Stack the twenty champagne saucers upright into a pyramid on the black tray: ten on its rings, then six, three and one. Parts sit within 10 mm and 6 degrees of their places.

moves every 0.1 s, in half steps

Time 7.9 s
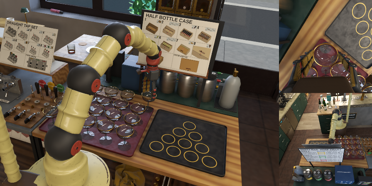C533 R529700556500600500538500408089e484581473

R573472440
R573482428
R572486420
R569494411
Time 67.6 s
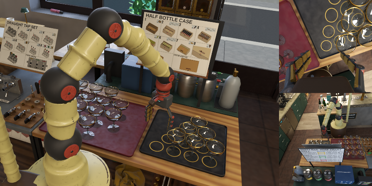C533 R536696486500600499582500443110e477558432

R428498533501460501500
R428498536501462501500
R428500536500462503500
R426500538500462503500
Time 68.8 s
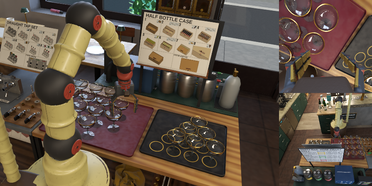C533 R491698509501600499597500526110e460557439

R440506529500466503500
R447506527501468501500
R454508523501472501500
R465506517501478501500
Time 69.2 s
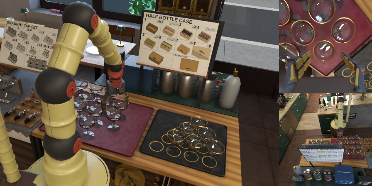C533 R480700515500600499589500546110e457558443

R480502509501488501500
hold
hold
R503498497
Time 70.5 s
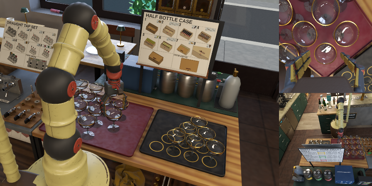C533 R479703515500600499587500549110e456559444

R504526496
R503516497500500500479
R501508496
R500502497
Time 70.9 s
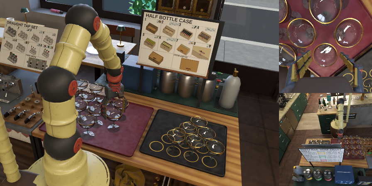C533 R479707515500600499587501549102e457561447

hold
R501498499500500500486
hold
hold
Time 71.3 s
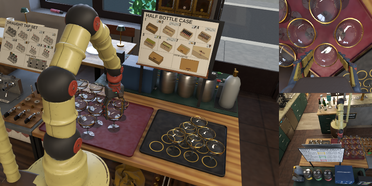C533 R479707515500600499587501549088e458561447

hold
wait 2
R512478490
R528458482
R553446476
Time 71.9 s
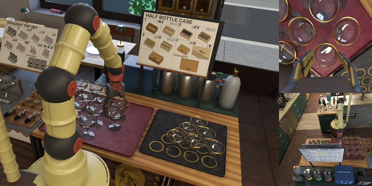C533 R481705514500600499587501549088e458559444

R577452471
R598466471
R610480474
R614492478
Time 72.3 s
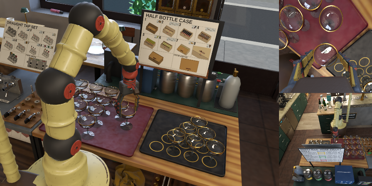C533 R500696509499600499587501549088e464557440

R615500479
R615502482
R615506482
R614508484
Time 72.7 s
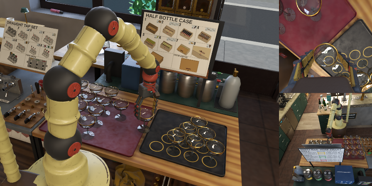C533 R525697505498600499587502549088e475561442

R611510484
R607512485
R596514486
R576512489
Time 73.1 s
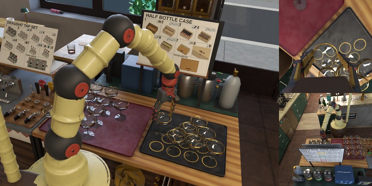C533 R545700503498600499587502549088e488567445

R554508493
R525502496
hold
hold
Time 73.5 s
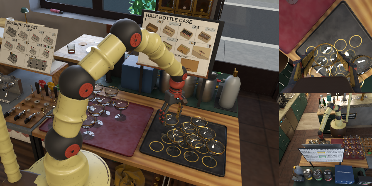C533 R555702502499600499587501549088e492569446

hold
hold
hold
hold
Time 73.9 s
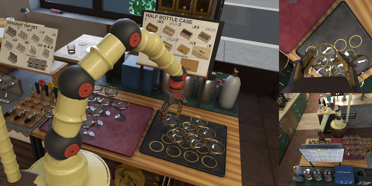C533 R555702502499600499587501549088e492569446

hold
hold
R500506492
R504518487
R504520487
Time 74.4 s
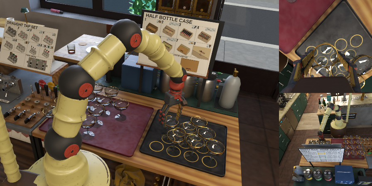C533 R555703501499600499587501549088e493570446

R503514491
R500506494
R498502496
hold
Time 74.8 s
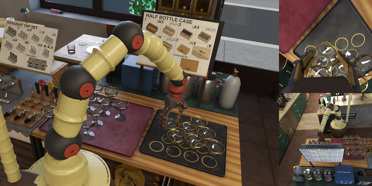C533 R556707500499600499587501549088e494571447

hold
R499498499500500500514
R499498499500500500512
hold
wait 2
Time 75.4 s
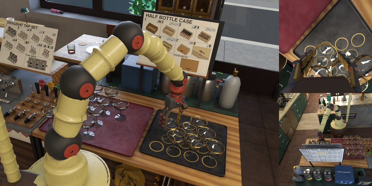C533 R556707500499600499587501549093e494572447

hold
R496496499
hold
hold
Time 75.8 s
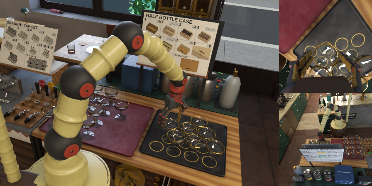C533 R556707500499600499587501549100e494572447

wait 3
R497496497
hold
R497494497
hold
hold
R489478509500498500500
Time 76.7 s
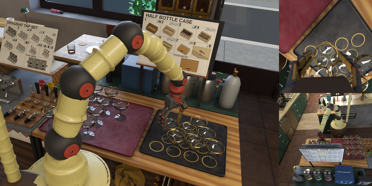C533 R556707500499600499587501549100e494571447

R479458522500496500510
R463448531501494499500
R446452534500492500500
R429464540500492500500
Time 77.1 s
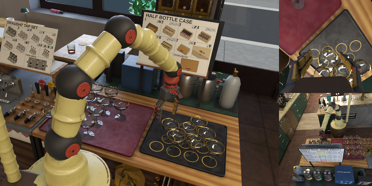C533 R547697507500600499584500554102e488567446

R418474549500492500500
R407486553499490501500
R404490555500490503500
R401498556501490501500
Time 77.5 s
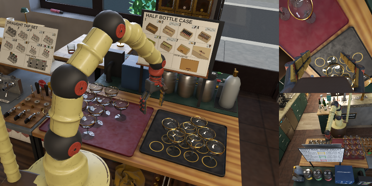C533 R528695518500600499581501559110e479564449

R400502554501490501500
R399504556501490501500
R399506556501490501500
R401508556501492501500
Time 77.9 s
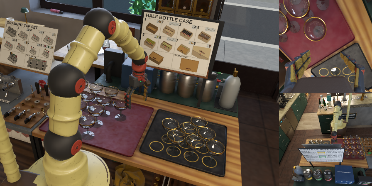C533 R507697530500600499576500565110e470564454

R404508553501492501500
R412510550501492501500
R421512544501492501500
R437512535500492503500
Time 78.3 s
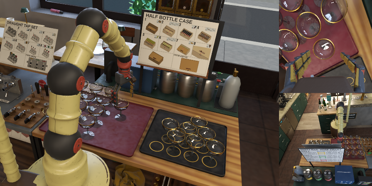C533 R489700540501600499573500569110e463566460

R454508526
R476504514
R493500502501498501500
hold
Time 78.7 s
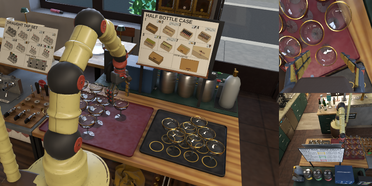C533 R484701543500600498571501570110e461568463

hold
hold
hold
R504498498
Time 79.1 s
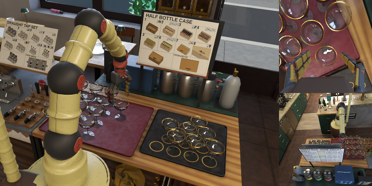C533 R484701543500600499571501570110e461568463

hold
hold
hold
R503512500
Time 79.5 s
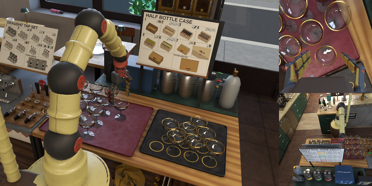C533 R484701543500600499571501570110e461568463

R504526501500500500490
R503528500
R503518500503500500478
R500508497
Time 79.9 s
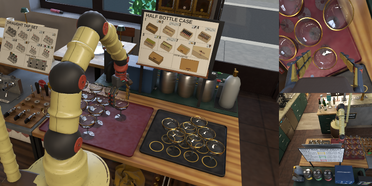C533 R485707544500600499571501570102e462570465

R500502497
hold
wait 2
R500500497500500500494
hold
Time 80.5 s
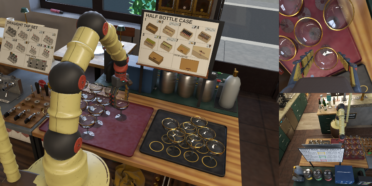C533 R485707544500600500571500570090e462570466

hold
hold
hold
hold
